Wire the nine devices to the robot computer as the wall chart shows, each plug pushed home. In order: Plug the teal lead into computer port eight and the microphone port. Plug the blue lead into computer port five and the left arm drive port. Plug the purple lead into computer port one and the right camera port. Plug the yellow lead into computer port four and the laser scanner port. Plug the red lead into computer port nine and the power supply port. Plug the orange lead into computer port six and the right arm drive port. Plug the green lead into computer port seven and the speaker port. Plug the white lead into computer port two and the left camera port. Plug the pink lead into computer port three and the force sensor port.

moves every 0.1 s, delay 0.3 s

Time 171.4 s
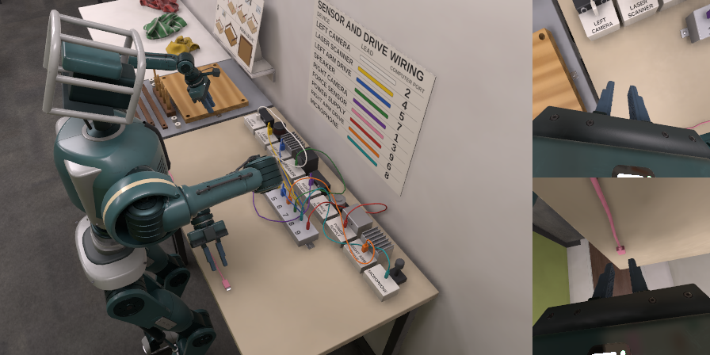C545 R463786442534564432589500545025e496702455 L436762601529596503471512405025e348694586

Re500499500 L440534474504532513500e476497485
L441533474504532512500e480498486
L448530477503528511500e482496488
L458523482502521509500
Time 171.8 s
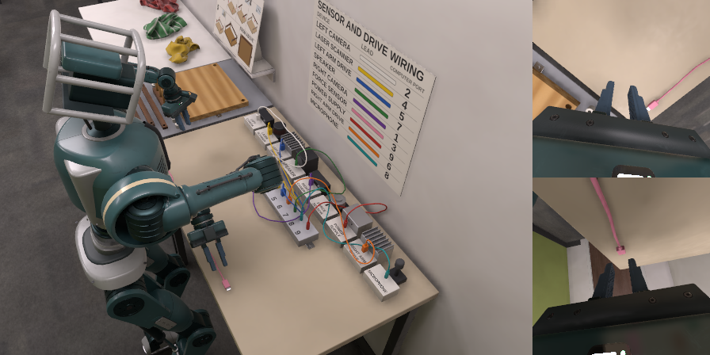C545 R463786442534564432589500545025e496702455 L414774591515599499435509424025e336692580

L474515489501514506500
L489506495
hold
hold
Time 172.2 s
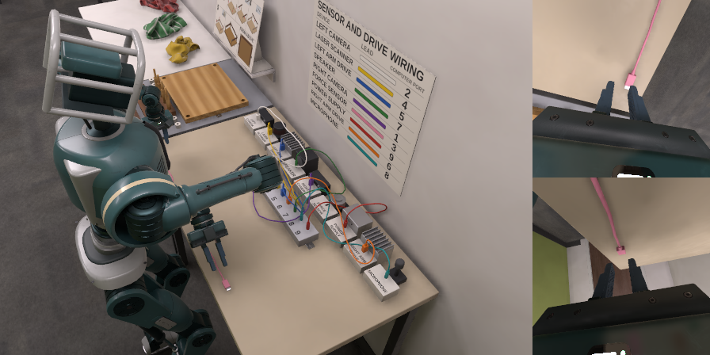C545 R463786442534564432589500545025e496702455 L395786583500600500412501453025e331691576

hold
L501500495
L502500491
L501500492500500499500
hold
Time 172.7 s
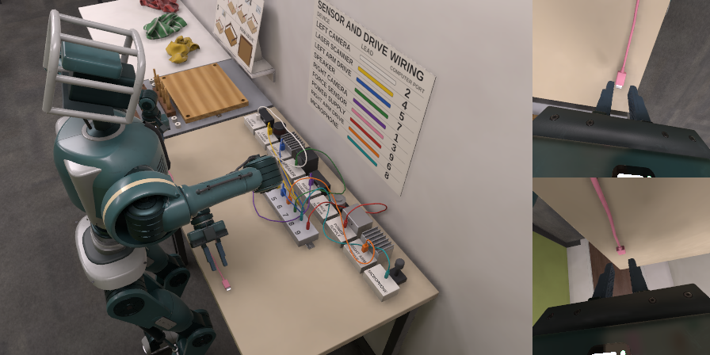C545 R463786442534564432589500545025e496702455 L393786582499600500410500455025e331690576

hold
hold
R504504493500501500500 L499505506
R507508486 L497510512
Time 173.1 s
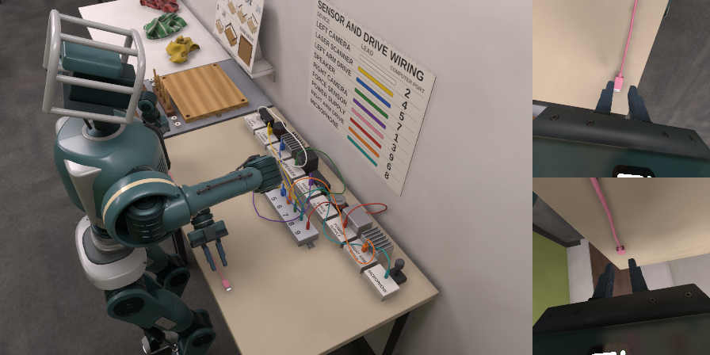C545 R463786442534564432589500545025e496702455 L394786579500600500410500455025e331690576

R510512482e509510482 L497515515499500501500
R510515482e509517478 L497517513
R507516487e505517484 L498517508
R503515494e502518488 L499514502
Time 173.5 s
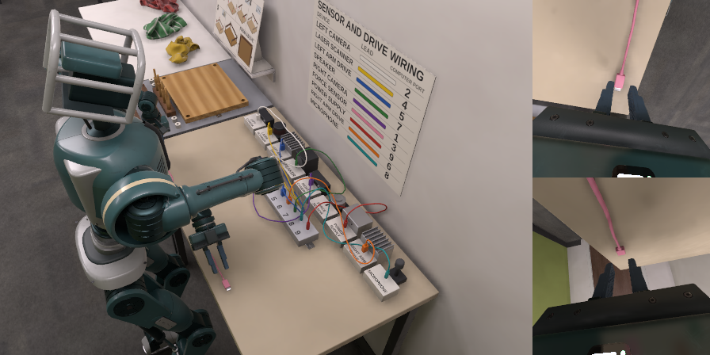C545 R465788439534564431590500544025e498704451 L393789583500600500411500455025e333691577

R501511498e500516491 L500511500
R500508499e501513491 L501508500
R500505499 L500504500
hold
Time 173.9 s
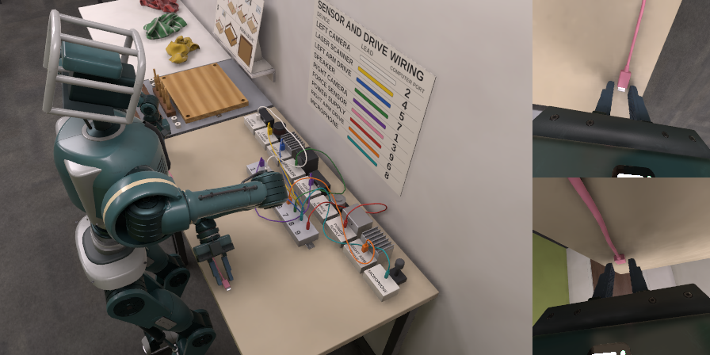C545 R467794434534564431590500544025e500711445 L392796585499600500410499455025e336692580

R500504500500501501475 L500504500500500500475
hold
hold
hold
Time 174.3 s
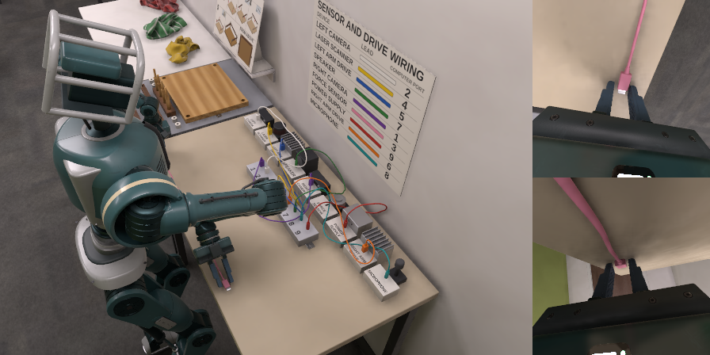C545 R467795434535564431590499544025e500712444 L392796585500600500410500455025e336692579

hold
hold
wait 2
R499492500 L500492500
R502479504502500502500 L504479500499500501500
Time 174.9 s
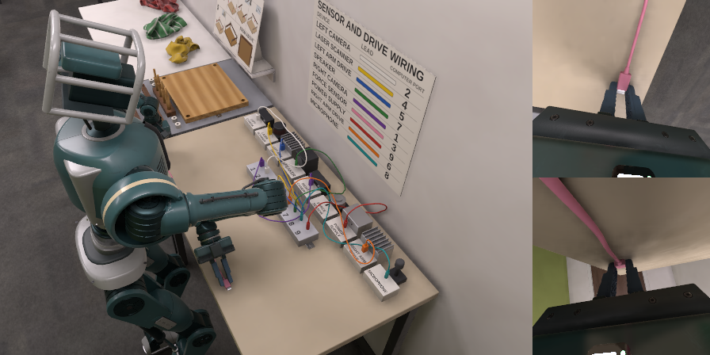C545 R468795434535563431590499544016e500712444 L393796585501600500410501456016e336692579

R510463512504500502500 L515462503497500499500
R518454519507500504500 L525452507495500498500
R527451526511500506500 L534449510492500497500
R532452530513500507500 L541450513490500496500
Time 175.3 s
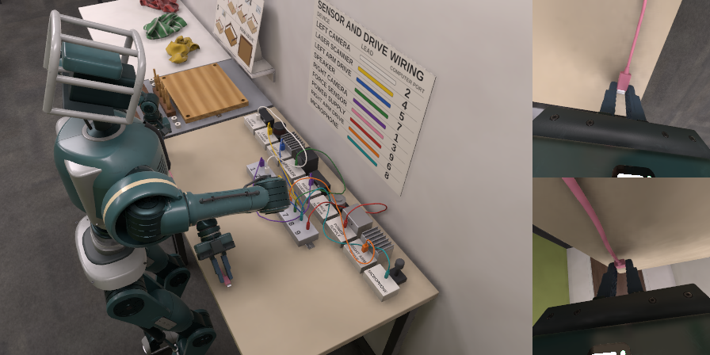C545 R469787436533566433590500544016e502705442 L395788586501600498410500455016e333691577

R534452532514501507500 L545449515490500495500
R535453533514501507500 L546450516490500495500
R538456536515500507500e498466466 L547454516490500495500
R541460538514500507500 L549458517490499495500
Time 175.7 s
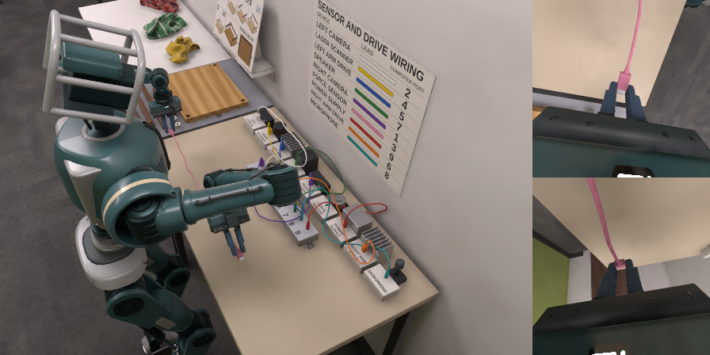C545 R483764450525582448590500544016e507684427 L413764592507599484410499456016e337692581

R545468540513500507500 L550465519491499495500
R549475541513500507500 L551471521492500496500e548499517
R552481542513500506500 L553476522492500496500e553497515
R553486543512500505500 L553480522492500496500e556496511
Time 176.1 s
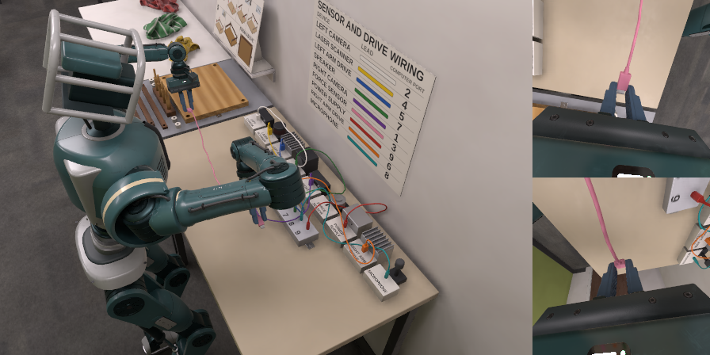C545 R498749464517591463590501544016e506674415 L431749598513595472411499455016e353694588

R552489544512500505500 L552484521492500496500e559498506
R551490547512500505500 L553485520492500496500e564498501
R542495551515500507500 L553490512490499495500e564501496
R530502557519500508500 L552496503488499493500e563504490
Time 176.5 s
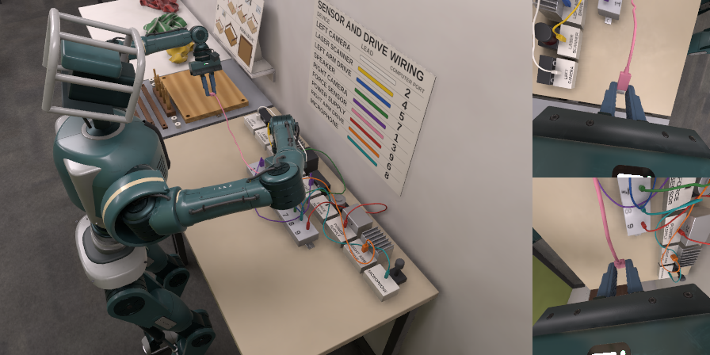C545 R520741482508598480590501544016e507675419 L452740607518590461410499456016e377692593

R507513561523500510500 L546506490486499492500
R484522563525500512500 L539512478483500492500
R467529561526500512500e500533508 L531518470483500492500
R460532558526500512500 L525520468484499492500
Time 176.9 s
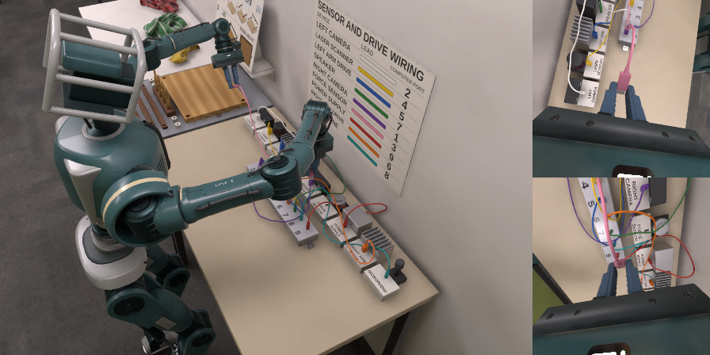C545 R532741504496600506590501545016e506683432 L474737609526580446410499456016e403694589

R455535551525500512500 L520518472486499493500
R453539544523500512500e497543500 L518515477487500494500
R458546531518500509500 L516514482490500495500
R465551520513500507500 L514512488492500496500
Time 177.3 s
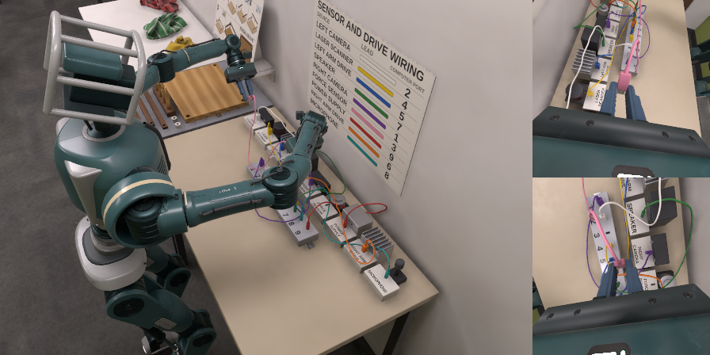C545 R518753528480590540589500545016e506698435 L485745597534562430410499456016e410704586

R477545511508500504500 L511509494495500497500
R490534506504500502500 L508506495497500498500
R498519502
L501501499499500500500
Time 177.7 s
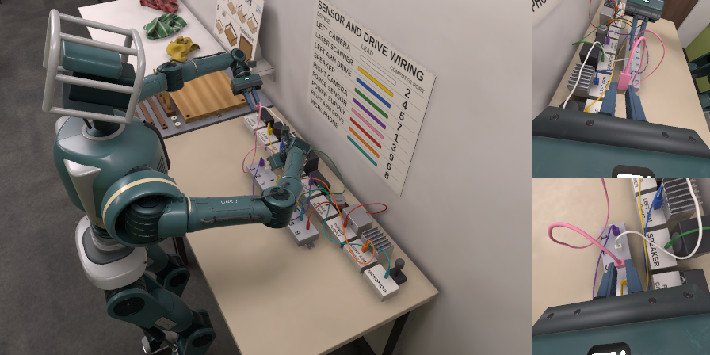C545 R505773537471577557589500545016e503714435 L491750591538551423410500456016e420708579

hold
hold
hold
L499500501
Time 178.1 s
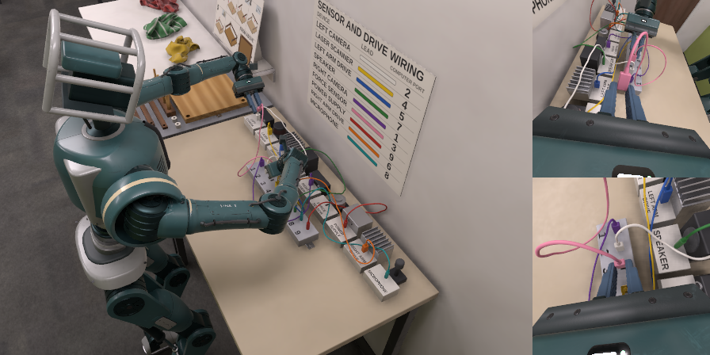C545 R505776538471577557589500545016e501717435 L492750590538550422410499456016e424709576

hold
R500501500
hold
hold
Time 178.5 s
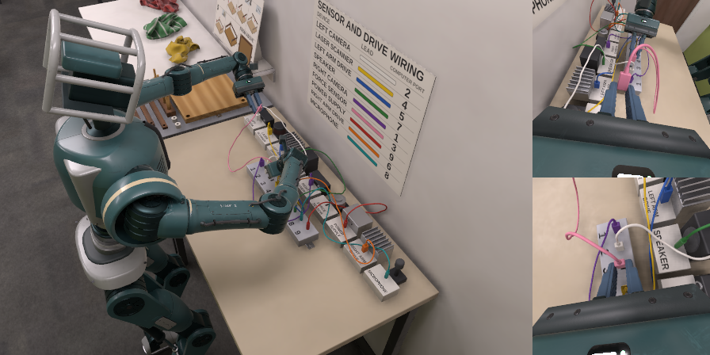C545 R505776538471577557589500545016e501717435 L492750591538550422410499456016e424709576

hold
hold
hold
R500502500
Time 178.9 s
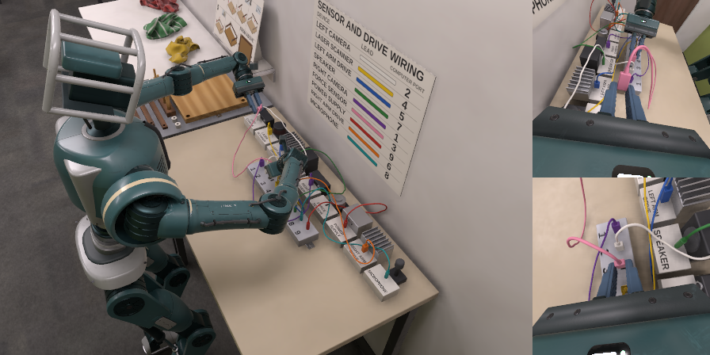C545 R505777538471577557589500545016e501717435 L492750591538550422410499456016e425709576

R500505500501501499500 Le496500502
R500509500
R500510499
R500510500500501500500e499501502
R500509500e499501502
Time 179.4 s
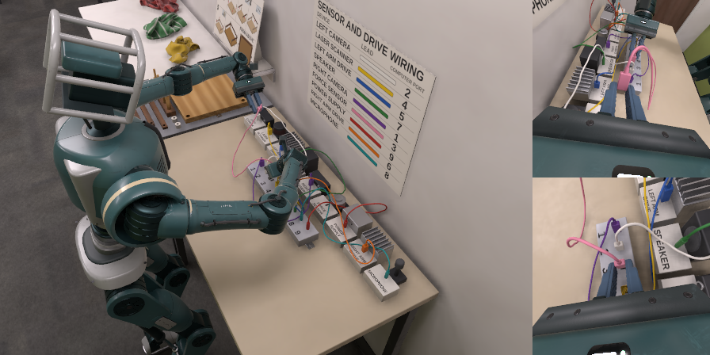C545 R505778538472577558589499545016e501719435 L492750591538550422410499456016e424709577

R499506501 Le497500501
R498505501
R499505500
R501506497
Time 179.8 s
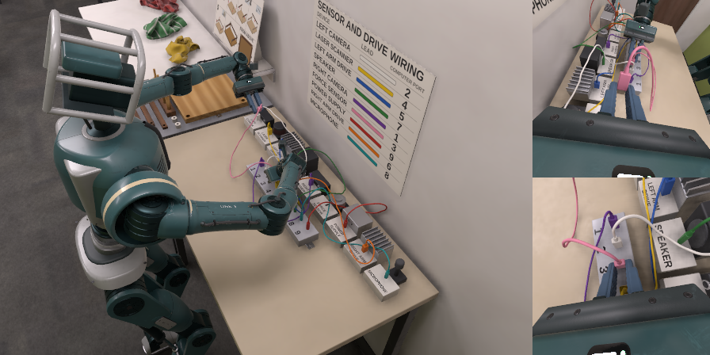C545 R505782538473576558590499544016e501719436 L492750591538550422410499456016e424709576

hold
hold
hold
R501510497498500499500
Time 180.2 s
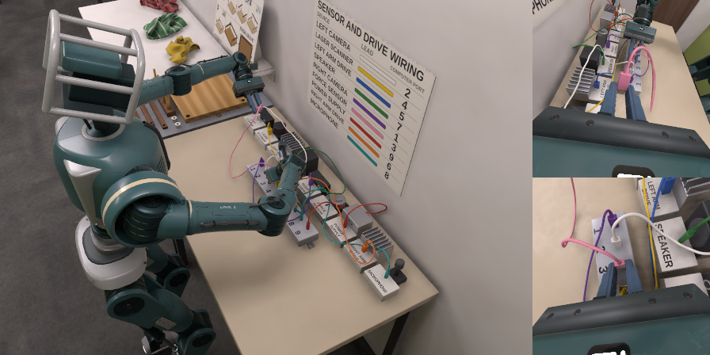C545 R505782538472576559590498544016e500720435 L492750591538550422410499456016e424709576

R501514497497500499500
R501516497
R502517496
R501514498
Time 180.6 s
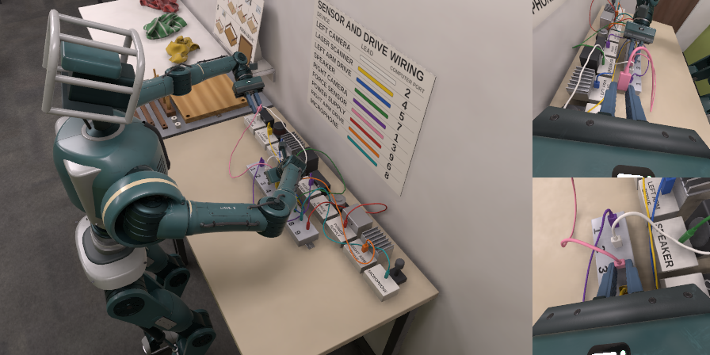C545 R505783538473576559590498544016e500721435 L492750590538550422410500456016e424709576

R500513500
R500509500
R500505499
R500504499498500499500
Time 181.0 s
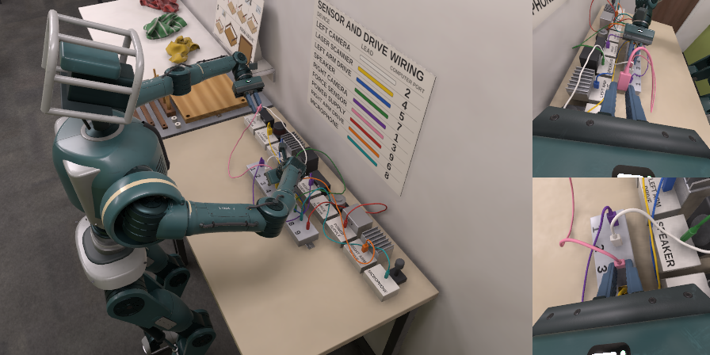C545 R505784538473576559590499544016e500721436 L492750590538550422410500456016e424709576

hold
hold
hold
R500500500500500500500
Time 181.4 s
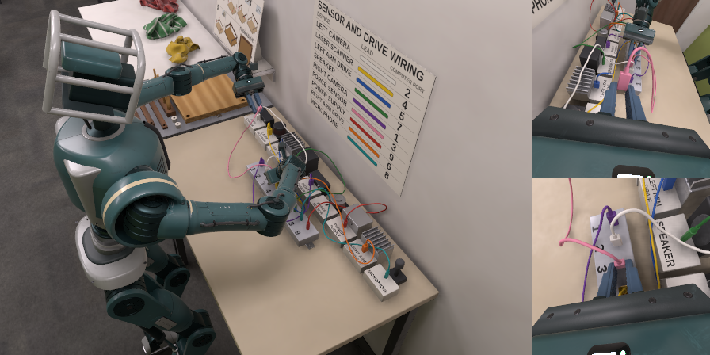C545 R505784538473577558590498544016e500721436 L492750591538550422410499456016e424709576

hold
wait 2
R500500500500500500510
R500500500500500500509
hold
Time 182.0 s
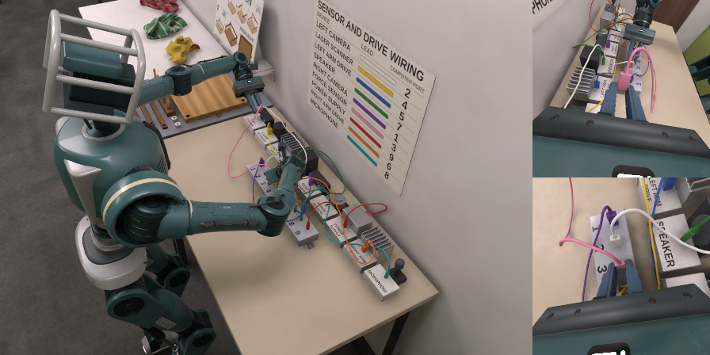C545 R505784538473577558590499544016e500721436 L492750591538550422410499456016e424709576

hold
hold
R501494498 L502501494
R503485495 L504501486
R504474491499505501500 L506500476
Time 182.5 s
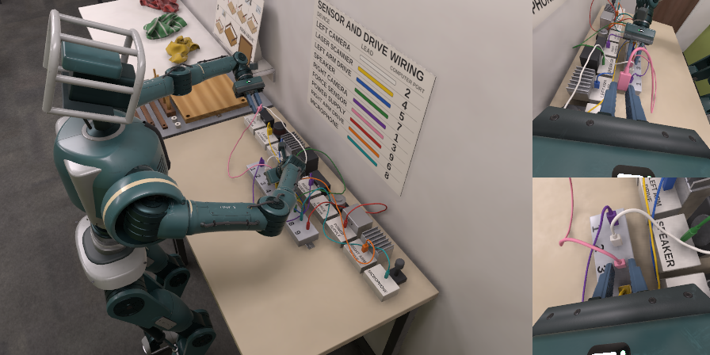C545 R505784538473577558590499544025e500721436 L492750591538550422410499456016e424709576

R503464489499512504500 L510498466
R502462489500521508500e514473473 L511499458
R500467492500528511500e512471476 L511499455
R498473494500532513500 L511500456500499499500e488501505
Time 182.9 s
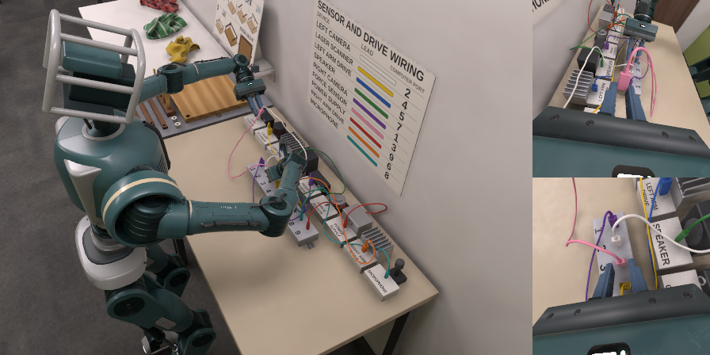C545 R506776535475577558592500540025e504715430 L494750583537550422410499456016e412710583

R498476495500533514500 L512500458e494500502
R499477495500533514494e504479487 L512500458e499501500
R499479494500533514500e502492488 L512500459e503502498
R500478494501534513500e501497489 L512500461
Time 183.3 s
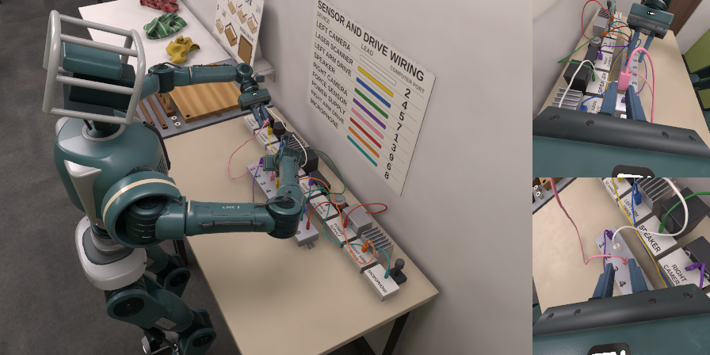C545 R505762532488574567599515501025e508702422 L499750565538550422410500456016e407711585

R499477494501534513500 L513500463
R499476494501534514500 L514500463
R499476494500534514500 L515500466
R498478493500532513500 L514500470
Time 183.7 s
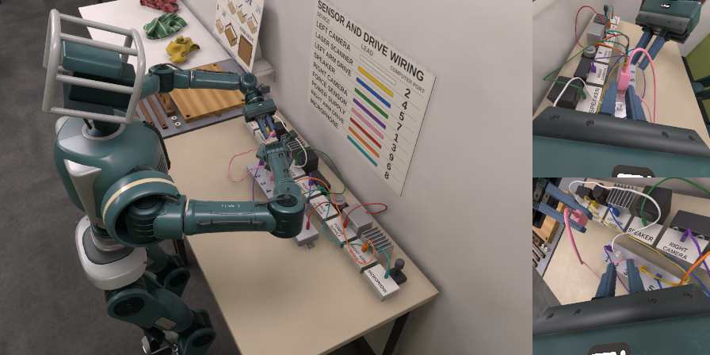C545 R504752529508572569581536453019e508700417 L505750547538550422410499456016e410712584

R498482494501526510500 L512500476
R499488496501518507500e500494505 L508500485e508499496
L504500493e504497499
R499498500
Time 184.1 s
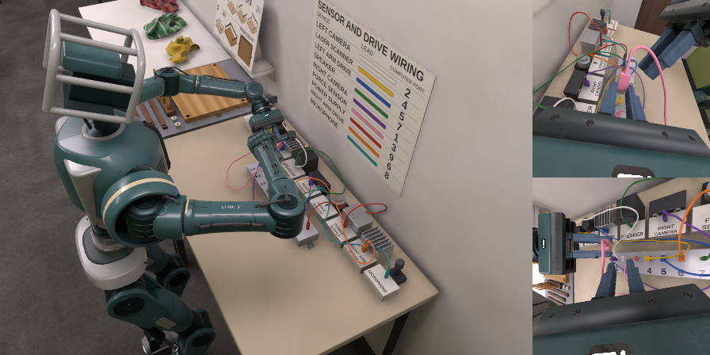C545 R504743526522574563549548427019e508699418 L510750535538549422410499456016e415714581

hold
hold
hold
hold
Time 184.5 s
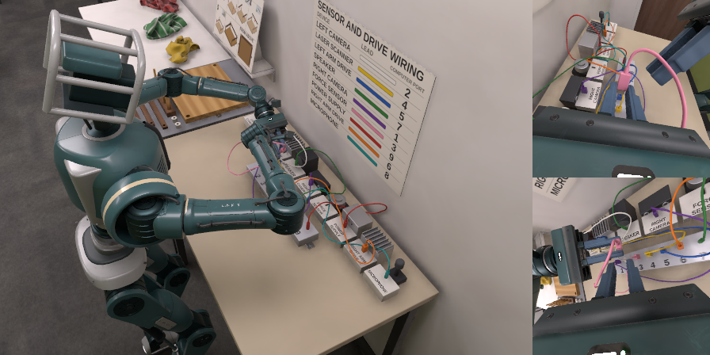C545 R503741526525575561539550423019e508698419 L511750532538549422410499456016e416713581

hold
hold
hold
hold
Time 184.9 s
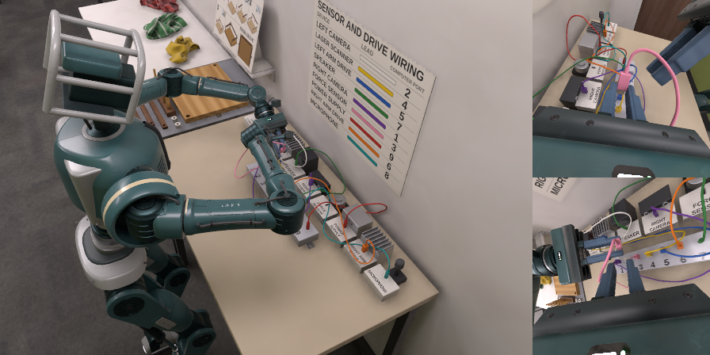C545 R503741526525575561539550423019e508698419 L511750532538549422410500456016e416713581

hold
hold
hold
hold
